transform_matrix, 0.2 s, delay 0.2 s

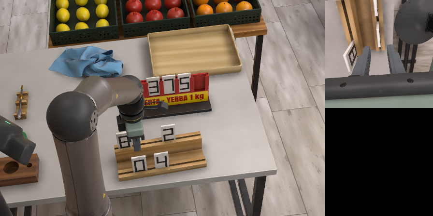R 343 -128 162, 0 0 -100, -100 -3 0, 28. Camera -630 -139 1356, 68 -5 -74, -13 -99 -6
matrix: 0.028 -1.000 0.001 0.343 -1.000 -0.028 0.000 -0.128 0.000 -0.001 -1.000 0.162; gripper: 0.028

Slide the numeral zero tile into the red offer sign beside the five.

matrix: 0.028 -1.000 0.001 0.343 -1.000 -0.028 0.000 -0.129 0.000 -0.001 -1.000 0.152
